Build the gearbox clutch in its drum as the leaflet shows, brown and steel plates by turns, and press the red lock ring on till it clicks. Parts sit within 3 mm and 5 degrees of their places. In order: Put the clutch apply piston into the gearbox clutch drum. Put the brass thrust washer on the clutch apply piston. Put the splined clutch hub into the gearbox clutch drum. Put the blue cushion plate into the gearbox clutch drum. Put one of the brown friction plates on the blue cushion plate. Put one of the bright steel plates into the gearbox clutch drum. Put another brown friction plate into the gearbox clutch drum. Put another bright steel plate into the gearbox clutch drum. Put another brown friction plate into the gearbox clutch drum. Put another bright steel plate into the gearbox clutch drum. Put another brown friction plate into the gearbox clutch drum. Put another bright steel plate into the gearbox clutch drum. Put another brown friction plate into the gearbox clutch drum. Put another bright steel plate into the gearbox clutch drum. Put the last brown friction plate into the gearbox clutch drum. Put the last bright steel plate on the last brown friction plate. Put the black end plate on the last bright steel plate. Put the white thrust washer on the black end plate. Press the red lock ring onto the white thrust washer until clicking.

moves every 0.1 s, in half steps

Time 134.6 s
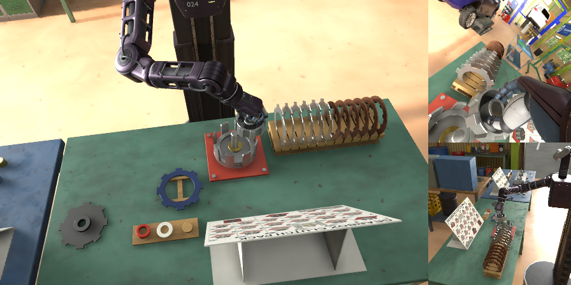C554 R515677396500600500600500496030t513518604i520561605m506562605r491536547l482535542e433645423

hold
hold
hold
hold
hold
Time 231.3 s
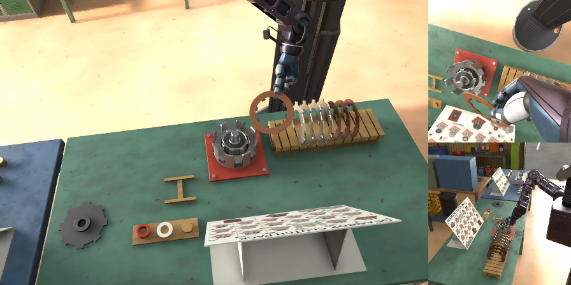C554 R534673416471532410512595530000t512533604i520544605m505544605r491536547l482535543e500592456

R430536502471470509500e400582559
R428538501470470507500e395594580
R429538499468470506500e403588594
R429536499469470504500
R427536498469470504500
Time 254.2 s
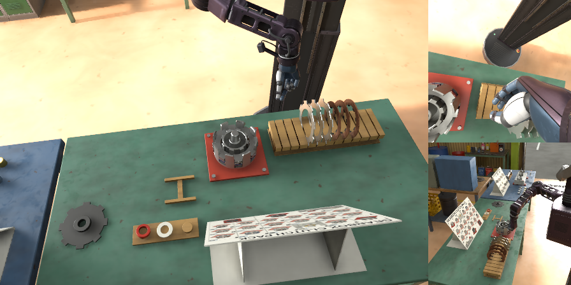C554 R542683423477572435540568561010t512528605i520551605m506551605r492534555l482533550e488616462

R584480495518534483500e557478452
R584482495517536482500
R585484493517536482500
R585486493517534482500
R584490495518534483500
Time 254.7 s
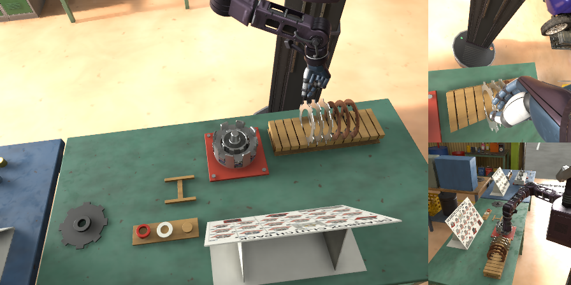C554 R562679422471584454567552554010t512528605i520551605m506551605r492534555l482533550e502614452

R584492495518534483500
R584492495518536483500
R584494495517534482500e551512479
R584494495517534482500e548510483
R584492495517534482500e549518485
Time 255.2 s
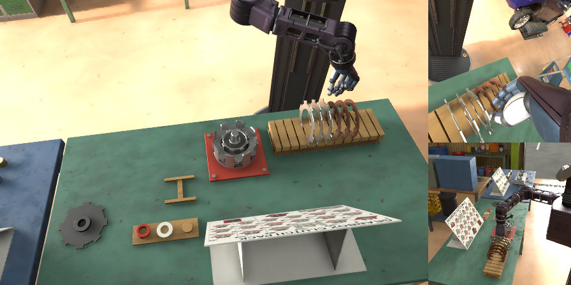C554 R582678421474594477586533538010t512528605i520551605m506551605r492534555l482533550e515618446

R582492494517536482500e551532488
R580494493517534482500e547528491
R578500495516534484500
R562510498513526487500
R536526500507514492500
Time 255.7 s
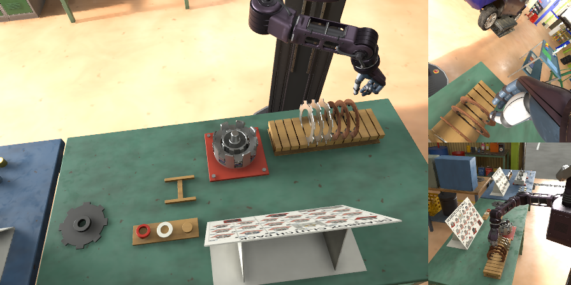C554 R601678420483598497597517515010t512528605i520551605m506551605r492534555l482533550e527624443

R512528502
R501518503
hold
hold
hold
R500514500
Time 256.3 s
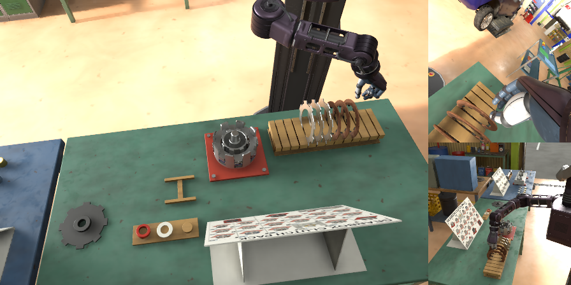C554 R603681420485599498598516513010t512528605i520551605m506551605r492534555l482533550e528627444

R497530497
R496544499
R500546500
R501538503
R501526503t500505500i500495500m500494500
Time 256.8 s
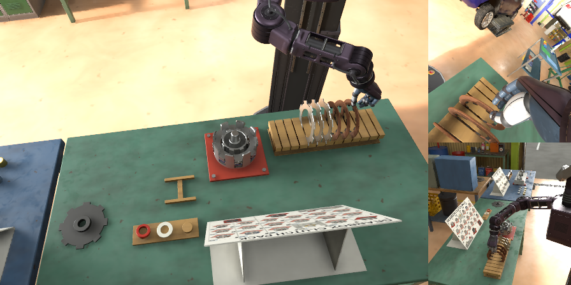C554 R602691419485599498598516513010t512528605i520551605m506551605r492534555l482533550e529632445

R502514501
R502506501t500505500i500494500m500494500
Rt500505500i500494500m500495500
Rt500504499i500498499m499498499
Rt501511496i499496498m499495497r500500498l500500498
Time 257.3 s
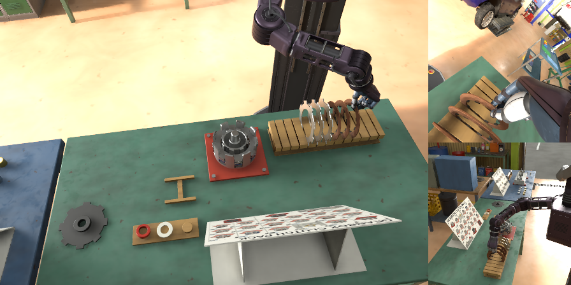C554 R602693419485599498598516513000t512531605i520544606m506544606r492534555l482533550e529634445

Rt502519492i498493496m499493495
Rt503519491i498492496m499491495r500500497l501500498
R501500503t502519492i498490496m499490495l501500498
Rr500500498
Rr500500498l500500498
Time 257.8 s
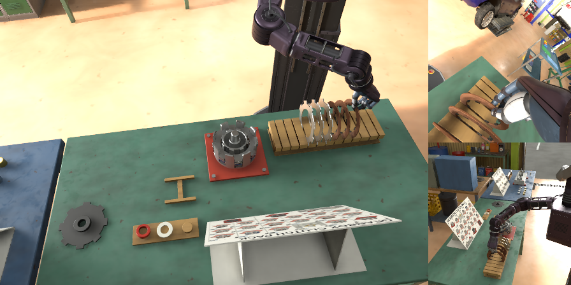C554 R602693419485599498598515513000t512533604i521544605m504544605r492534552l483533547e529634445

Ri497491496r500500498l500500498
R501486503
R501464503r500500498l500500498e494472494
R502432501
R502404501
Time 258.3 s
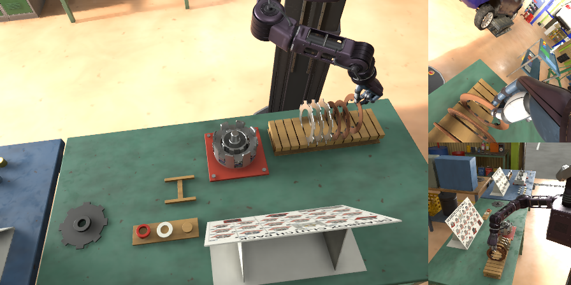C554 R602684419485599498598515513000t512533604i520544605m504544605r492534549l482533544e528629444

R502384501t503520491r499501498l500501499
R501378503
R501378503e496426494
R497386503501500503500
R487408502499492510500e502424501
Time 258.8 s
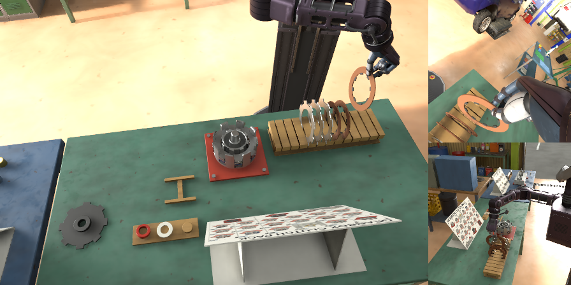C554 R601655419484599498598516514000t512534604i521544605m504544605r491535548l482534543e526613443

R468446502496482518500e499432504
R451478500494474525500e496436507
R441498501493472527500e495440509
R437502500490472528500e494436513
R439506500488470530500e495438515
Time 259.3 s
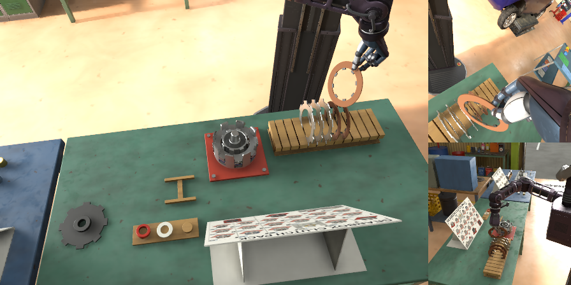C554 R588651418466593486587537532000t512534604i521544605m504544605r491535548l482534543e525597444

R438508502486470529500e497440516
R438510502486470529500e493454515
R438514502485470526500e485470514
R437518504485470526500e482482511
R435522503483472526500e477486511
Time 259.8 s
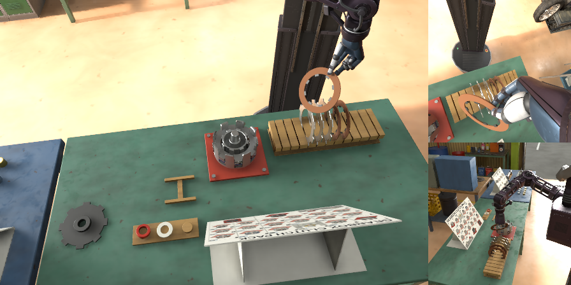C554 R571655418452580464566560546000t512534604i521544605m504544605r491535548l482534543e522587448

R438526502482472523500e475488511
R438532502480470523500
R437534504478470522500
R435534503478470522500t502519492i497490496r500501499l500501499
R435532503477470519500
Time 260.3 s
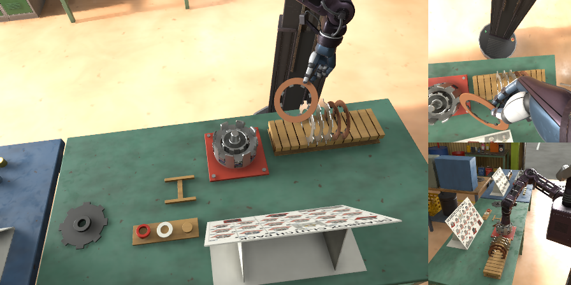C554 R555662417451562439541579547000t512533604i521544605m504544605r491535547l482535543e515586450

R434534503477470519500
R435534503475470517500
R435534503475470517500e452522516
R436534502474470514500
R434536501472470514500
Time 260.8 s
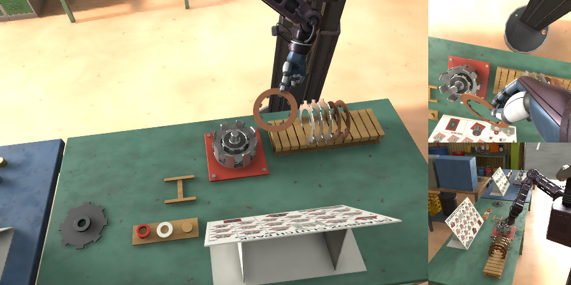C554 R538671416463540416518592536000t512533604i520543605m504544605r491535547l482535543e504590454

R434534501471470511500e428552533
R434534501471470509500e412576548
R434534501470470509500e402588566
R432534500468470506500e402590585
R432534500468470506500
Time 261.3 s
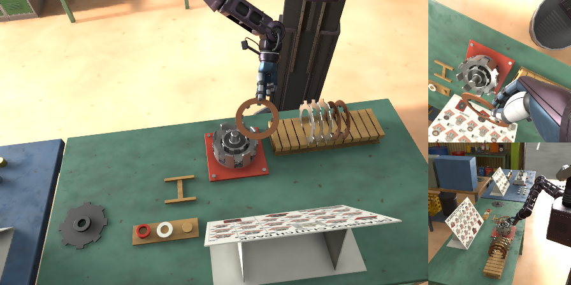C554 R522679416484516403506599515000t512533604i520543605m504544605r491535547l482535543e483607467

R432534500469470504500
R433534498469470504500e432578619
R435534499470470502500e442584626
R429536499468472502500e460570613
R441542501474474502500
